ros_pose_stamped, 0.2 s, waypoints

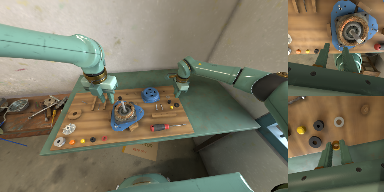R 559 -264 54, -1 0 -100, 100 0 -1, 18. L 442 121 192, 0 1 -100, -26 -97 -1, 30. Base. Camera 163 -9 522, 65 -7 -75, -11 -99 0
right_pose: {position: {x: 0.5586, y: -0.2644, z: 0.0539}, orientation: {x: -0.708, y: -0.706, z: 0.002, w: 0.005}}
right_gripper: {position: 0.0180}
left_pose: {position: {x: 0.4425, y: 0.1208, z: 0.1920}, orientation: {x: -0.991, y: 0.131, z: 0.002, w: 0.004}}
left_gripper: {position: 0.0305}
base: {forward: 0.0000, left: 0.0000, turn_left: 0.000}

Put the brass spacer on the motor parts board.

right_pose: {position: {x: 0.5595, y: -0.2637, z: 0.0351}, orientation: {x: -0.707, y: -0.707, z: 0.000, w: 0.003}}
right_gripper: {position: 0.0002}
left_pose: {position: {x: 0.4508, y: 0.0781, z: 0.1927}, orientation: {x: -0.991, y: 0.131, z: -0.001, w: 0.001}}
